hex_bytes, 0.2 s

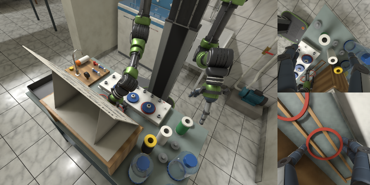R -54 730 462, 0 100 0, 91 0 41, 88, tips 0 -52 146, 12 53 147, -12 53 147. L 336 495 363, 0 100 0, -1 0 -100, 126, tips 0 75 145, 12 -74 147, -12 -74 147. Base. Camera 750, 9 76 65, 99 -12 0

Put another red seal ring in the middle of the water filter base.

8008008008008008006CB80080080080080C7FE80080E7FE800800800800800800000800800800800800800800800800800800800
